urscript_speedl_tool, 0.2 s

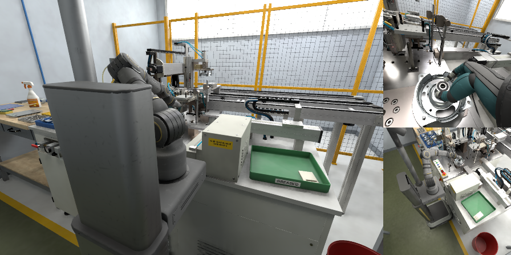R -110 290 1090, -24 84 49, 90 0 44, 16, tips 12 19 105, 13 58 105, 5 37 56. Base. Camera 470, 0 34 94, 100 0 0

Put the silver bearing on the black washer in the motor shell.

speedl(in_tool([-0.005, -0.001, 0.006, 0.00, -0.01, -0.03]), a=5)
rq_move(250)
set_thumb([0.000, 0.000, 0.000])
set_index([0.000, 0.000, 0.000])
set_middle([0.000, 0.000, 0.000])
set_base([0.000, 0.000, 0.00])
